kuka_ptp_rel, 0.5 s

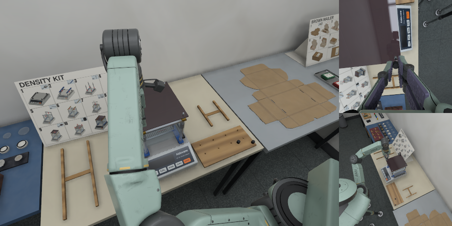R joints -50 114 63 88 64 115 81, 687 1 1108, 0 0 -100, -75 66 0, 12. Torso joints 607. Base. Camera 425 235 1542, 34 -55 -76, -84 -54 1

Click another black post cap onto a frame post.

PTP_REL {A1 -0.22, A2 -0.47, A3 0.00, A4 2.06, A5 -0.35, A6 -0.82, A7 -1.61}
GRIP(0.5)
